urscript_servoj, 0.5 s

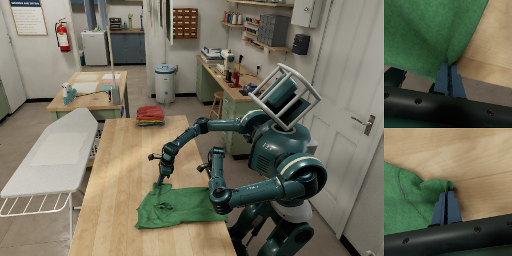R joints 71 40 -78 92 61 -78 51, 557 -190 904, 31 1 -95, 2 -100 0, 2. L joints 70 -6 -90 101 65 -97 106, 299 -114 901, 11 1 -99, 2 -100 0, 4. Torso joints 414. Base. Camera 604 912 1790, -17 -87 -46, -98 18 2
servoj([1.2323, 0.6903, -1.3687, 1.6020, 1.0678, -1.3605, 0.8956]) # right
rq_move(249) # right
servoj([1.2288, -0.0987, -1.5736, 1.7570, 1.1406, -1.6961, 1.8494]) # left
rq_move(246) # left
set_torso([0.414])
set_base([0.000, 0.000, 0.0000])

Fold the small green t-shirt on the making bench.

servoj([1.2940, 0.6314, -1.3783, 1.6275, 1.0365, -1.4742, 0.9490]) # right
rq_move(250) # right
servoj([1.2197, -0.0110, -1.5451, 1.8799, 1.0918, -1.6380, 1.8676]) # left
rq_move(255) # left
